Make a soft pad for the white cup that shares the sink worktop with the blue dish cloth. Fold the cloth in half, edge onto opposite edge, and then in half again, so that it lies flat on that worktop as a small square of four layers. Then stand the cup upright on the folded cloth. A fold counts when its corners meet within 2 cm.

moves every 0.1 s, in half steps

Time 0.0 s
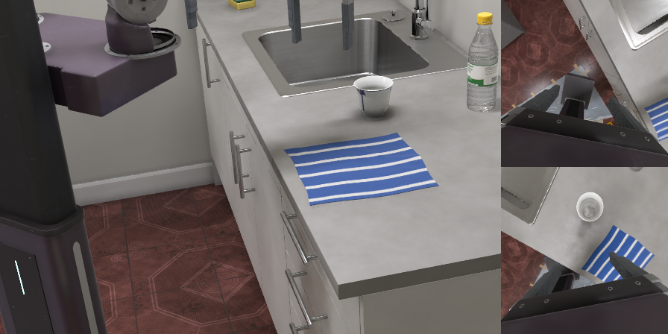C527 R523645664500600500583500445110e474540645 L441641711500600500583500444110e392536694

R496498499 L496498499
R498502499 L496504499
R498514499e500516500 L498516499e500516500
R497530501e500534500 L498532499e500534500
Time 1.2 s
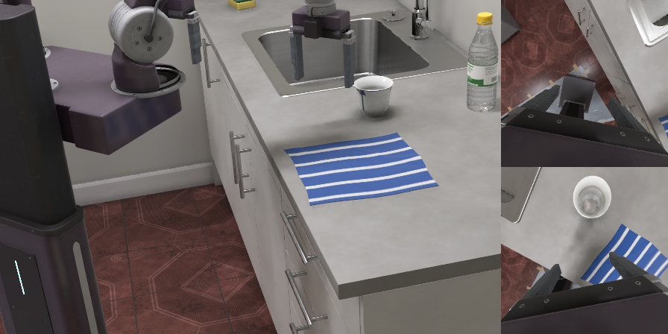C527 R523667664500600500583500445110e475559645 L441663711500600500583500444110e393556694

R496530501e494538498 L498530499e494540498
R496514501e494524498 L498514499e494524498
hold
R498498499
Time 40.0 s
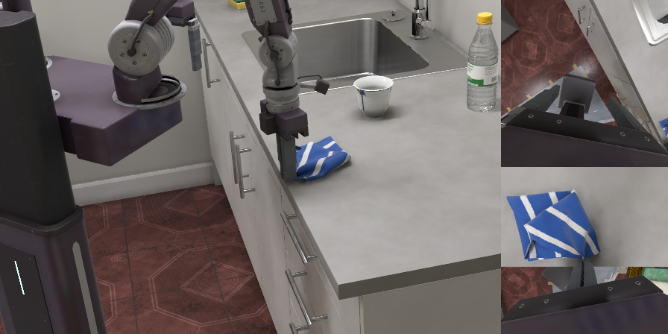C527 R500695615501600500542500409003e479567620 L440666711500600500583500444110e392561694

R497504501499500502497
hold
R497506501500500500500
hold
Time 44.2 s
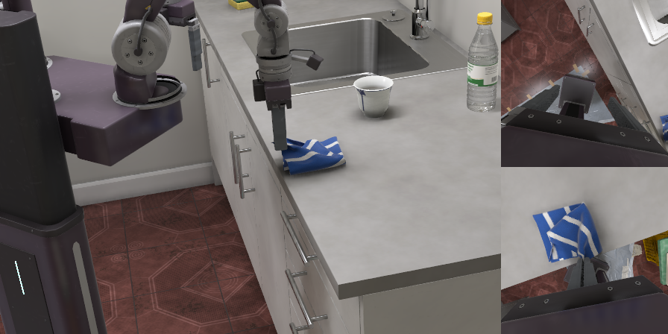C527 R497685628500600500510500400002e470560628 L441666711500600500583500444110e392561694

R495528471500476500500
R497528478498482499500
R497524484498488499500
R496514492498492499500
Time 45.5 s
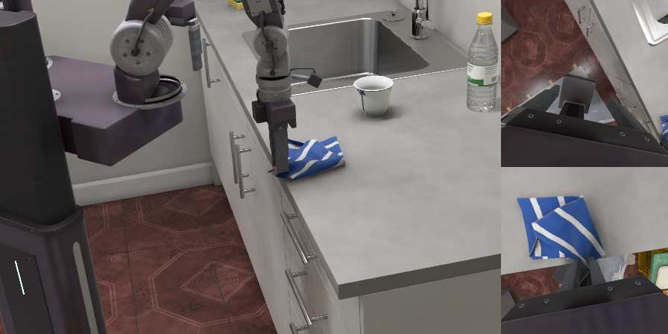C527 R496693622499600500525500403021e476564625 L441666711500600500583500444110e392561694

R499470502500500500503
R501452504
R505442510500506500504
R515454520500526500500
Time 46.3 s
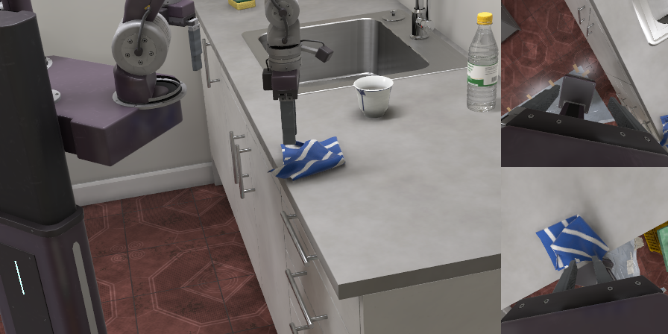C527 R502680629499600499490499400035e468559630 L441666711500600500583500444110e392561694

R532502542501562498503
R531502542501560498500
R526506536503556499500
R518516523503536499500
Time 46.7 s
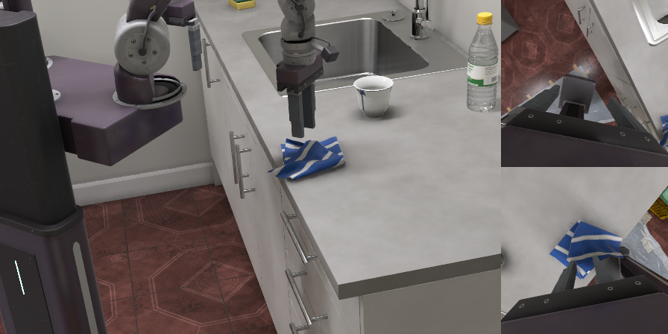C527 R510681638500600500445500417038e473562634 L440666711500600500583500444110e392561694

R509522511
R503516505
R499504502501500498500
R496498501
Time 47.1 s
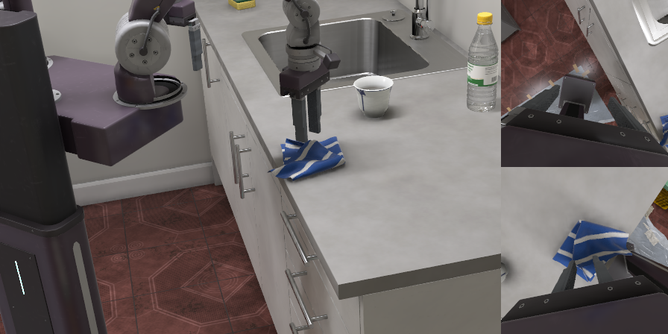C527 R512685640500600500440500420038e476564635 L441666711500600500583500444110e392561694

hold
hold
hold
hold
R499498497
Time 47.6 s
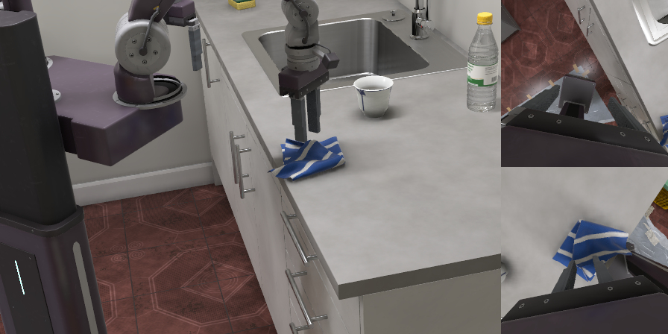C527 R512685640500600500440501420038e476564635 L441666711500600500583500444110e392561694

hold
hold
hold
R496508499500498500497
R495518496
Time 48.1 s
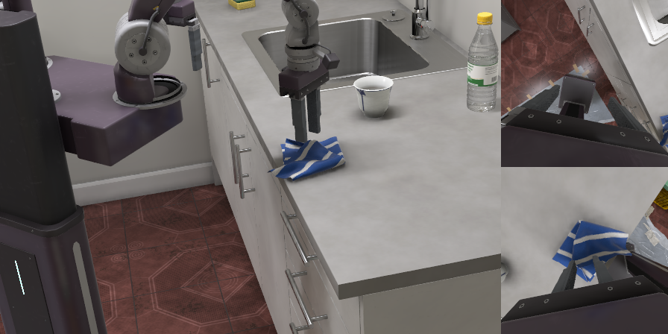C527 R512685640500600500440501420038e476564635 L441666711500600500583500444110e392561694

R496526494498498499500
R497528497
R498526499
R496520499500500500500
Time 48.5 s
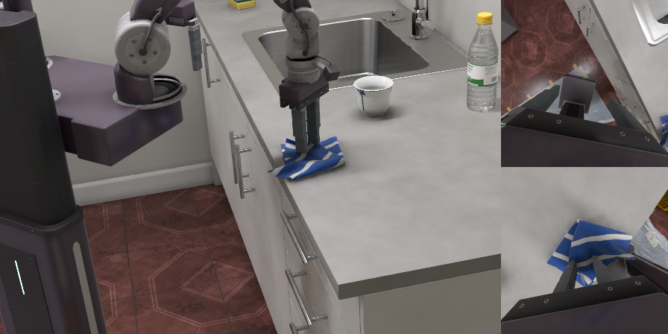C527 R511691639500600500441500419035e480567635 L441666711500600500583500444110e392561694

R496510499
hold
hold
hold
R499502502
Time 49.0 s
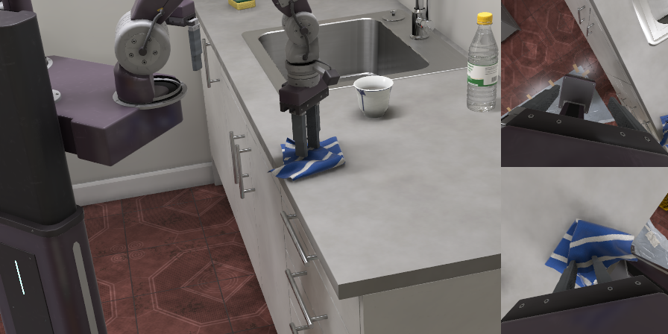C527 R511693639500600500441500419035e482568635 L441666711500600500583500444110e392561694

R499506502
R498508499
R498508499
R498508499
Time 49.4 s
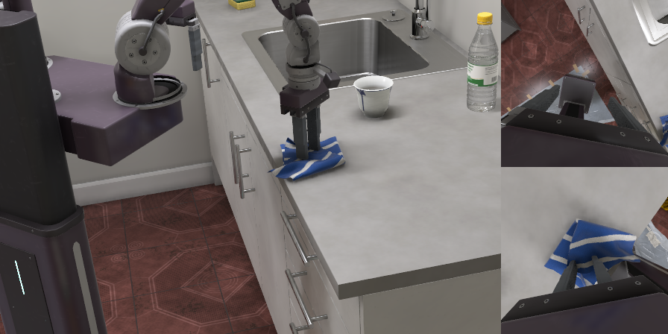C527 R511694639500600500441500419035e483569635 L441666711500600500583500444110e392561694

R498498499
hold
hold
hold
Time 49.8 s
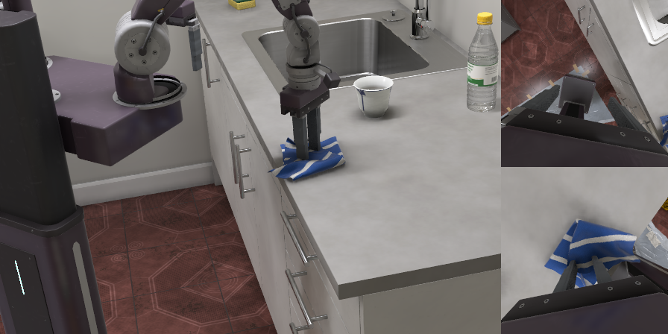C527 R512694639500600500441500419035e483569635 L441666711500600500583500444110e392561694

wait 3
R497500501
R497502501500500500492
R496504499
R496504499
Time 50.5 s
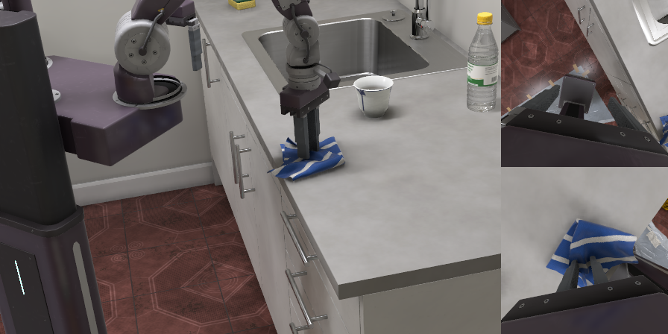C527 R512694639500600500441500419027e483569635 L441666711500600500583500444110e392561694

R498504499500500500492
hold
R496504499497500501492
hold
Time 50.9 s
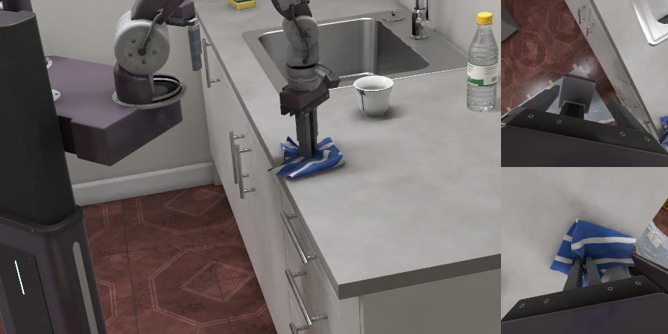C527 R512694639500600500441500419012e483569635 L440666711500600500583500444110e392561694

R498504499500500500495
R498504499500500500500
R496504499500500500497
hold
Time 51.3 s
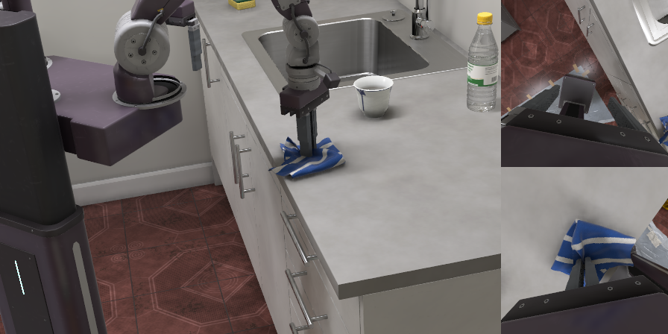C527 R512694639500600501441501419007e483569635 L440666711500600500583500444110e392561694

R496504499497500501497
hold
hold
R498504499500500500507
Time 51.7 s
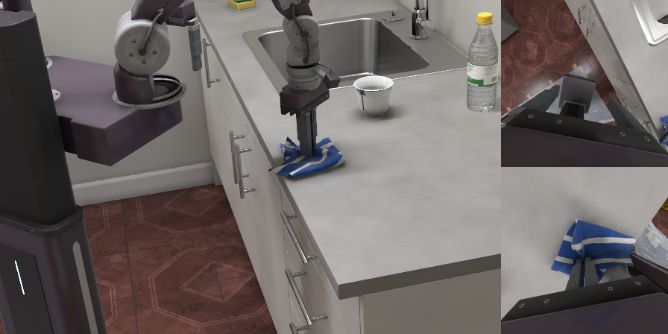C527 R511694639500600500441500419006e483569635 L440666711500600500583500444110e392561694

hold
hold
hold
R498504499500500500507
